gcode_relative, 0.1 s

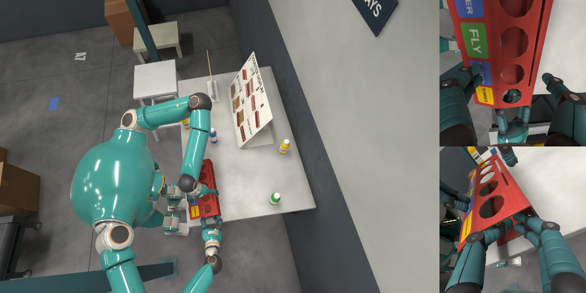R 386 -113 847, -12 87 -48, 92 -9 -38, 1, tips 0 -9 145, 12 9 146, -12 9 147. L 358 -39 898, 13 2 -99, 98 17 13, 102, tips 0 60 146, 12 -58 146, -12 -60 146. Base. Camera 516 -282 1928, -8 43 -90, 100 1 -8

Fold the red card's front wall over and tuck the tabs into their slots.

T1 G91 G1 X0.0 Y0.0 Z0.0 A0.0 B0.0 C0.0 S22.1
T2 G91 G1 X1.7 Y0.4 Z-4.2 A-0.1 B0.3 C0.0 S101.1
T2 M100 (thumb) 0.0 -1.9 -0.7
T2 M100 (index) 0.0 2.9 0.0
T2 M100 (middle) 0.0 3.0 0.2
